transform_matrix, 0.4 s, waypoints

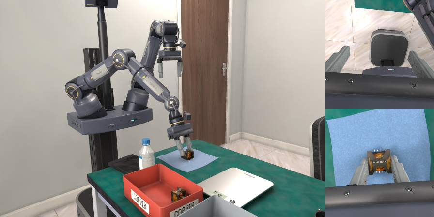R 628 58 29, 42 0 -91, 1 -100 0, 40. L 421 148 355, 0 0 -100, 0 -100 0, 110. Camera 1345 -614 431, -78 59 -20, 61 79 -3
right matrix: 0.906 0.007 0.422 0.628 0.007 -1.000 0.001 0.058 0.422 0.002 -0.906 0.029; gripper: 0.040
left matrix: 1.000 0.000 -0.002 0.421 0.000 -1.000 -0.001 0.148 -0.002 0.001 -1.000 0.355; gripper: 0.110

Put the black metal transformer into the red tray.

right matrix: 0.907 0.007 0.421 0.629 0.007 -1.000 0.000 0.055 0.421 0.003 -0.907 0.041; gripper: 0.030
left matrix: 1.000 0.000 -0.001 0.421 0.000 -1.000 0.000 0.148 -0.001 0.000 -1.000 0.355
